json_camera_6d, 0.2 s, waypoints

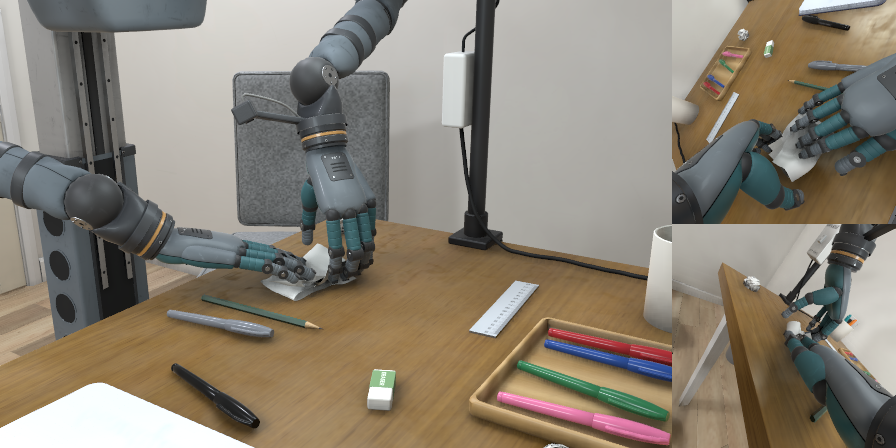R -125 107 903, 28 89 36, 92 -36 16, 25, tips 55 104 74, 27 143 97, 9 145 109, -18 145 97, -40 123 85. L -18 39 931, -13 85 51, -46 -51 73, 73, tips 15 -3 124, 21 -91 126, 4 -91 125, -12 -91 121, -28 -91 109. Camera 1085, -2 -95 -30
{"right": {"position": [-0.125, 0.107, 0.903], "rotation": [-0.271, -0.283, 0.920, 0.920, -0.356, 0.162], "gripper": 0.025, "thumb": [0.055, 0.104, 0.074], "index": [0.027, 0.143, 0.097], "middle": [0.009, 0.145, 0.109], "ring": [-0.018, 0.145, 0.097], "little": [-0.040, 0.123, 0.085]}, "left": {"position": [-0.018, 0.039, 0.931], "rotation": [-0.879, 0.144, -0.455, -0.461, -0.507, 0.728], "gripper": 0.073, "thumb": [0.015, -0.003, 0.124], "index": [0.021, -0.091, 0.126], "middle": [0.004, -0.091, 0.125], "ring": [-0.012, -0.091, 0.121], "little": [-0.028, -0.091, 0.109]}}

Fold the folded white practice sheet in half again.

{"right": {"position": [-0.125, 0.110, 0.901], "rotation": [-0.259, -0.286, 0.923, 0.928, -0.337, 0.156], "gripper": 0.023, "thumb": [0.056, 0.104, 0.074], "index": [0.027, 0.143, 0.097], "middle": [0.004, 0.139, 0.114], "ring": [-0.018, 0.145, 0.097], "little": [-0.040, 0.123, 0.085]}, "left": {"position": [-0.019, 0.042, 0.935], "rotation": [-0.879, 0.146, -0.454, -0.458, -0.524, 0.718], "gripper": 0.072, "thumb": [0.015, -0.003, 0.125], "index": [0.021, -0.087, 0.126], "middle": [0.004, -0.093, 0.126], "ring": [-0.012, -0.091, 0.121], "little": [-0.028, -0.093, 0.108]}}
